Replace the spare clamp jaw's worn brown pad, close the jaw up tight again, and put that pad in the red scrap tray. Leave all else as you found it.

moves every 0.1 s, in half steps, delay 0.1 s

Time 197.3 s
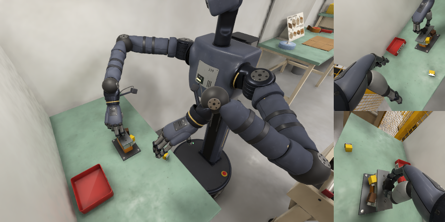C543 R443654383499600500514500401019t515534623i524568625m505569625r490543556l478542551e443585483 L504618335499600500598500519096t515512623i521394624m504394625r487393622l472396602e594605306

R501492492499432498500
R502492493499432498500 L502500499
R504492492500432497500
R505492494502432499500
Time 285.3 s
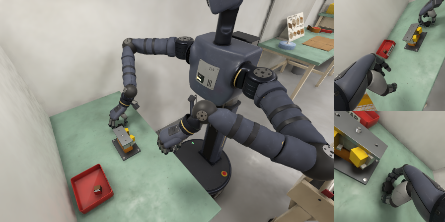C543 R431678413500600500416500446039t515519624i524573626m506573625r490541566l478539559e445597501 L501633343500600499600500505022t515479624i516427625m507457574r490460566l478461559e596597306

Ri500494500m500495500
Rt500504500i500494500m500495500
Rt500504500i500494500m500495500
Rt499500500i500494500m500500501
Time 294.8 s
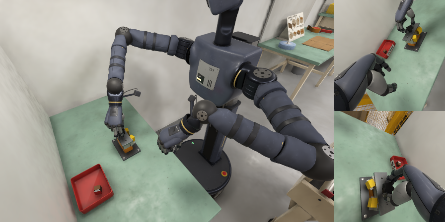C543 R444654381500600500491499400023t514526624i524562625m506566625r490543556l478541551e444574479 L501633343500600499600500505022t515479624i516427625m507457574r490460566l478461559e596598306

R502502499502546499500
R502502499503546500500
R502502499501548502500t506519495 L502500499
R502502499498548501500
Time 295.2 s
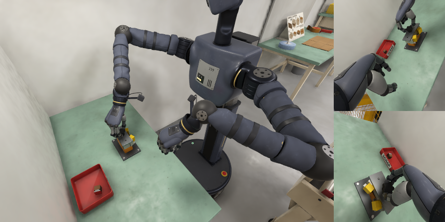C543 R444654381500600500463500407022t514526624i524562625m506566625r490543556l478541551e445573477 L501633343500600499600500505022t515479624i516427625m507457574r490460566l478461559e596598306

R502502499500546500500
R503502498500546500500e504498468
R503502498500546500500
R503502498502546499500
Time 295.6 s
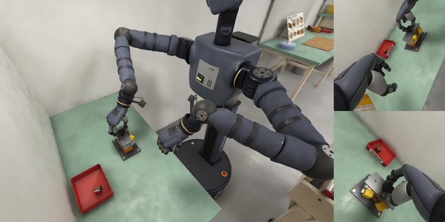C543 R443654381500600499430499428022t515527624i524562625m506566625r490543556l478541551e445574472 L501633343500600499600500505022t515479624i516427625m507457574r490460566l478461559e596598306

R502502496502548499500
R502502496501548502500
R502502496501546502500e509500454
R502502496502546499500 L500500497
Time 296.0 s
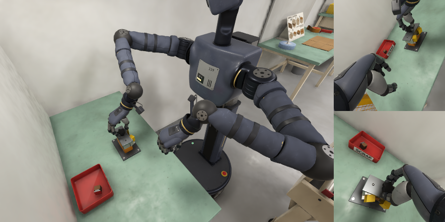C543 R443654381499600499410499456022t515527624i524562625m506566625r490543556l478541551e446574465 L501633343500600499600500505022t515479624i516427625m507457574r490460566l478461559e596598306

R502502496502546499500
R500502497500546500500
R500502497500546500500e514504458
R500502497502548499500
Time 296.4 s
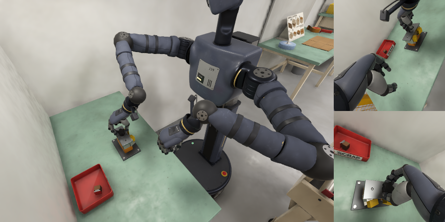C543 R443654381499600499401499488022t515527624i524562625m506566625r490543556l478541551e447575457 L501633343500600499600500505022t515479624i516427625m507457574r490460566l478461559e596598306

R500502497502548499500
R499502498500548500500
R499502498500546500500
R499502498502546499500e513510463
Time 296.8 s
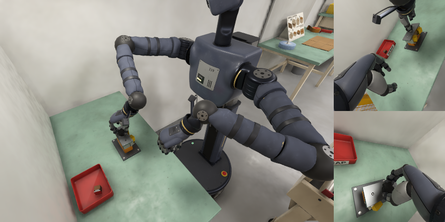C543 R443654381499600499403500523022t515527624i524562625m506565625r490543556l478541551e450577449 L501633342500600499600500505022t515479624i516427625m507457574r490460566l478461559e596598306

R500502497502546499500
R500502497500548500500
R500502497500548500500e516508468 L498502501
R500502497500546497500
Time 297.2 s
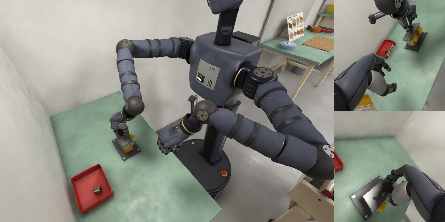C543 R443654382499600500416499554022t515527624i524562625m506565625r490543556l478541551e452579442 L501633342500600499600500505022t515479624i516427625m507457574r490460566l478461559e596597306

R500502497502546499500
R500502500502544499500 L499500498
R500502500500528500500
hold
